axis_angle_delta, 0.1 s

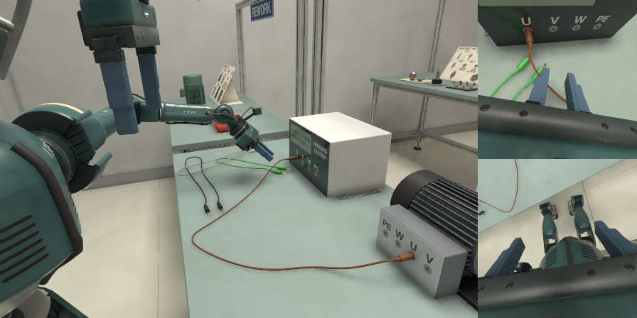R 288 5 392, 0 0 -100, 0 -100 0, 110. L 510 588 86, 70 -10 -70, -15 -99 0, 26. Base. Camera 403 -368 469, 0 93 -38, 100 -3 -6

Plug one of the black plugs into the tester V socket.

right position: 0.0 0.0 0.0
left position: -2.8 -2.5 -0.5; rotation: -0.05 -0.01 -1.00 10.0
base: 0.0 0.0 0.0
